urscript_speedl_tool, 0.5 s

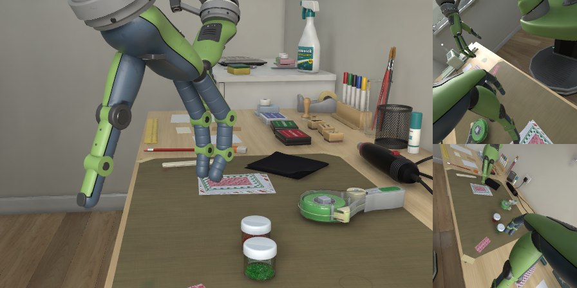R -55 137 403, -5 100 -5, 68 7 73, 118, tips 15 -28 141, 23 110 144, 6 111 144. L -16 152 765, 3 99 15, 22 -16 96, 57, tips 15 10 143, 15 -92 144, 6 -34 81. Camera 303, 0 25 97, 100 0 0

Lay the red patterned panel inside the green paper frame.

halt
